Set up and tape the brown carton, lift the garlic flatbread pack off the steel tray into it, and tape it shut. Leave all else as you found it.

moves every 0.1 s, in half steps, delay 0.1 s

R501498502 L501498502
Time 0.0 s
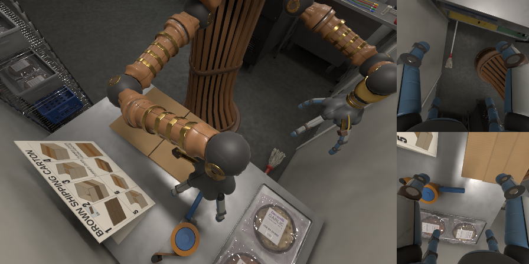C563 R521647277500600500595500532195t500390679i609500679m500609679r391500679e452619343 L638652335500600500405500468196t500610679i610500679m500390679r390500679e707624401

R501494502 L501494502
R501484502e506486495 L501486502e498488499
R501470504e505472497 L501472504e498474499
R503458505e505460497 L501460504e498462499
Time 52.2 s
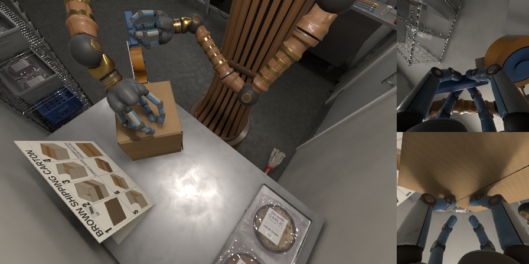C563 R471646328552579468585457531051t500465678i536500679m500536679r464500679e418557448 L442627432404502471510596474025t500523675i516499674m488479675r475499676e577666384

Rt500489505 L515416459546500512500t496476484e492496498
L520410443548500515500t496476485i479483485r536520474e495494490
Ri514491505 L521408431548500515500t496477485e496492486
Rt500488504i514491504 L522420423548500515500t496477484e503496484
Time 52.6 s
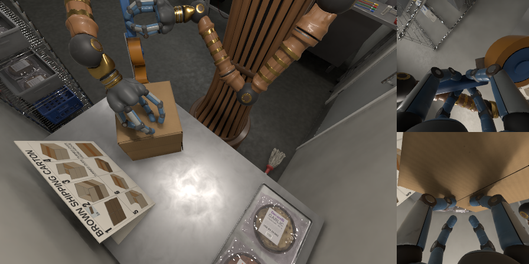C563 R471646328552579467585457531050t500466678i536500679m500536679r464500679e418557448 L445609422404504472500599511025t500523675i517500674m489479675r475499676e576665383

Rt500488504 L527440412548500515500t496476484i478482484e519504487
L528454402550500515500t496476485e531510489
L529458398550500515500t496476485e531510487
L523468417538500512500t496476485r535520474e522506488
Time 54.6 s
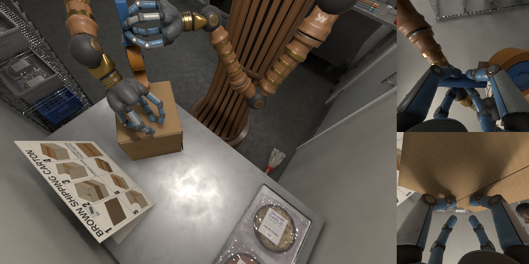C563 R471645328552579468585457532052t500464679i536498679m500536679r464500679e418557448 L453598389403503475487578561024t500523675i522504676m498479676r479495675e590670383

R473488515499484498500t500489503e496520507 L509500471t496477485i470477479
R446486527499472496500t500493502e493542508 L509500478t496477485
R428490538500462494500t500498500i507497501e496554499 L508498481t496477485r530524477
R418494542498456493500t500508498i501499500e502552488 L507498483t496477485
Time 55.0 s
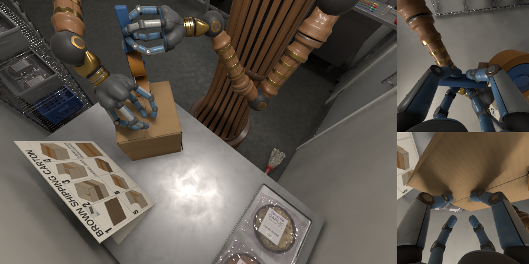C563 R461643334560577479576455548062t500454682i547492682m500536679r464500679e417563451 L454598384403504475487578562024t500523675i522505676m499479676r480495675e592671382

R419500540498456493500t500510497i497503499e507542471 L508498480t496477485i470476478
R429506535499460496500i495504499e512536460 L511498476t496477485
R456520522501472498500i492506498e514530462 L514498469t496477485r529524477
R482530511501486498500i492504498 L517498459t496477485i469476478e516498488
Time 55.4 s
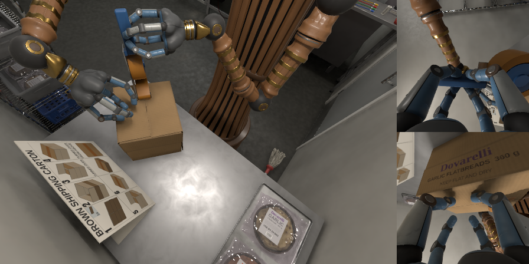C563 R446644342567574495558453567052t500464679i539498680m500536679r464500679e418570446 L455598378403504475487578562024t500523675i522505676m499479676r480495675e594671381

R496524505i496502499 L519498451t496477485e516500482
R499518504 L518500443t496477484e517502480
Rt500494503i502496501 L517498438t496477484e519498479
Rt500492503i504495501 L517500436t496477484i469476477e519496479
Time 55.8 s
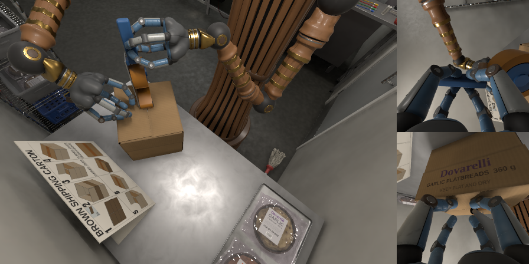C563 R445646342567574496556453568045t500470676i532504678m500536679r464500679e419572445 L459598366403503475487577562024t500523675i522505676m499479676r480495675e599671378

Rt500490504 L518500434t496477485m521530477e519496479
Rt500489505i505493502 L518498434t496477485e518496476
Rt500488505i506493502 L520498435t496477485e518494474
Rt500487506i507492503 L519498437t496477485e518494474
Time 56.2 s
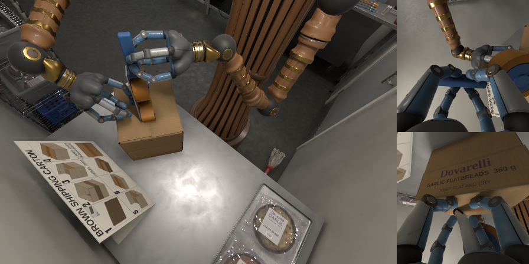C563 R445646342567574496556453568046t500470676i532503677m500536679r464500679e418572445 L463598351403503475487577562024t500523675i522505676m499479676r480495675e603670373

Rt500486506 L519498437t496477485e516492474
Rt500485506i508492503 L519498439t496477485e516492474
Rt500484506i509492503 L517498445t496477485r529524478e516492476
Rt500483506 L515498450t496477485e513492477
